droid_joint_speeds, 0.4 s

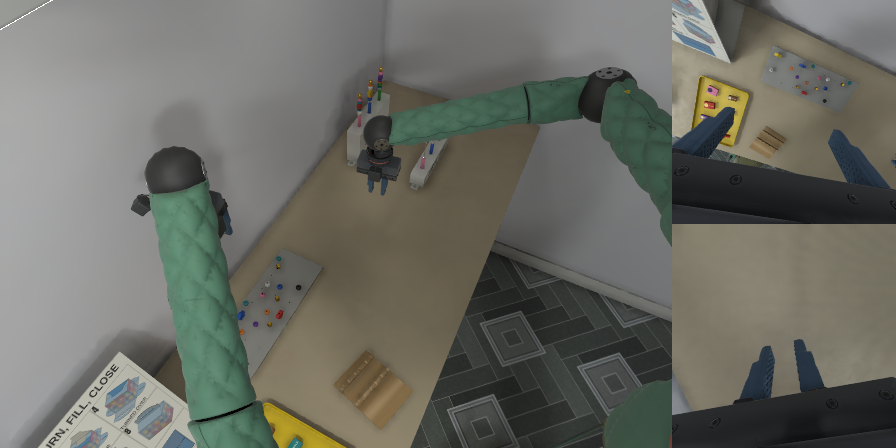R joints 53 74 -69 93 79 -75 -71, 700 -641 139, 0 0 -100, -100 1 0, 25. L joints 71 0 -51 70 56 -116 55, 889 -150 421, 0 0 -100, 0 -100 0, 110. Torso joints 835. Base. Camera 501 207 1123, 22 -56 -80, -94 -33 -2

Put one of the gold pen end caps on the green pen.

[0.14, -0.36, -0.10, -0.15, -0.12, -0.07, 0.12, 0.79, 0.00, 0.00, 0.00, 0.01, 0.00, 0.00, 0.00, 0.00, -0.002, 0.000, 0.000, 0.000]
